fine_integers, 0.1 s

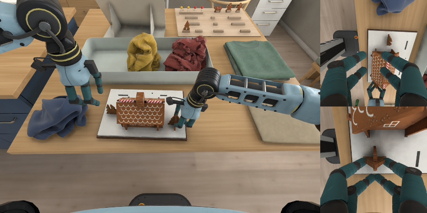R 418 -82 61, 1 22 -97, 100 -3 0, 29, tips 19 -20 131, 19 25 131, -19 9 129, -19 -3 129. L 400 201 240, 0 0 -100, 100 0 0, 28, tips 19 22 131, 19 -22 131, -19 -22 131, -19 22 131. Base. Head 0 55. Camera 126 0 580, 57 0 -82, 0 -100 0
41780,-8205,6108,-21383,-20672,-2433,2877,1867,-2012,13091,1857,2485,13075,-1857,869,12930,-1857,-328,12897,39989,20066,23955,22149,22241,12,2797,1866,2209,13066,1857,-2208,13091,-1857,-2220,13091,-1857,2205,13108,0,0,0,8,9611

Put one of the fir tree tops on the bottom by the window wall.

41802,-8179,6017,-21389,-20676,-2465,3035,1867,-2211,13090,1857,2689,13076,-1857,1075,12932,-1857,-529,12897,39985,20058,23955,22147,22239,16,2822,1866,2280,13118,1857,-2189,13055,-1857,-2228,13085,-1857,2170,13064,3,10,1,1,9611
